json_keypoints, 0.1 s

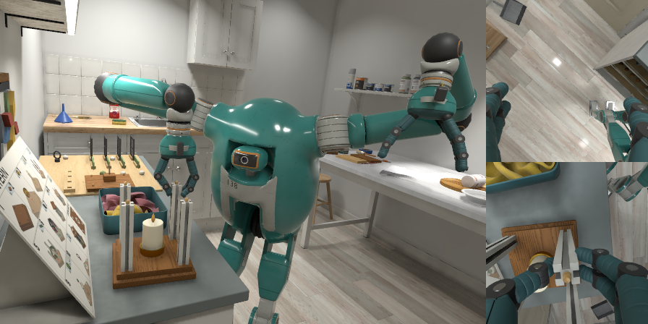R 409 -89 168, -1 2 -100, -66 75 2, 17, tips 0 -17 145, 12 16 146, -12 17 146. L 325 453 338, 30 0 -95, 0 -100 0, 126, tips 0 75 145, 12 -74 147, -12 -74 147. Base. Camera 1094 359 451, -90 -36 -23, -39 92 10
{"right": {"points": [409.6, -90.9, 287.9, 421.1, -102.9, 167.6, 396.7, -75.0, 168.2], "thumb": [0.0, -17.3, 144.8], "index": [11.5, 16.4, 146.0], "middle": [-11.5, 17.4, 146.2]}, "left": {"points": [289.3, 452.9, 452.8, 324.9, 379.6, 338.3, 325.1, 525.7, 338.0], "thumb": [0.0, 75.1, 145.4], "index": [11.5, -74.1, 146.5], "middle": [-11.5, -74.1, 146.5]}, "base": [0.0, 0.0, 0.000]}

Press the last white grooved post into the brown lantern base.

{"right": {"points": [409.7, -90.9, 289.9, 416.5, -97.5, 169.7, 401.6, -80.5, 170.1], "thumb": [0.0, 0.6, 137.4], "index": [11.5, 2.5, 141.1], "middle": [-11.5, 1.4, 139.7]}, "left": {"points": [289.2, 453.0, 453.0, 324.9, 379.7, 338.6, 325.0, 525.8, 338.2]}, "base": [-0.2, -0.1, 0.000]}
